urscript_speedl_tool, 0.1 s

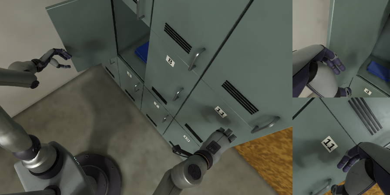R 328 785 142, 48 86 15, 59 -45 67, 42, tips 17 22 137, 25 81 138, 6 81 138, -15 82 134. L -363 976 599, 72 69 11, 9 6 -99, 42, tips 16 -22 136, 25 -81 138, 6 -81 138, -15 -81 134. Camera 1931, 6 92 38, 100 -6 0

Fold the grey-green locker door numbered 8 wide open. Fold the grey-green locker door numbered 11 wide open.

speedl(in_tool([-0.010, -0.004, 0.035, -0.14, -0.06, -0.56]), a=5) # right
rq_move(152) # right
set_thumb([0.000, 0.000, 0.000]) # right
set_index([0.000, 0.000, 0.000]) # right
set_middle([0.000, 0.000, 0.000]) # right
set_ring([0.000, 0.000, 0.000]) # right
speedl(in_tool([0.102, 0.058, 0.129, 0.02, 0.08, -0.04]), a=5) # left
rq_move(153) # left
set_thumb([0.000, 0.000, 0.000]) # left
set_index([0.000, 0.000, 0.000]) # left
set_middle([0.000, 0.000, 0.000]) # left
set_ring([0.000, 0.000, 0.000]) # left
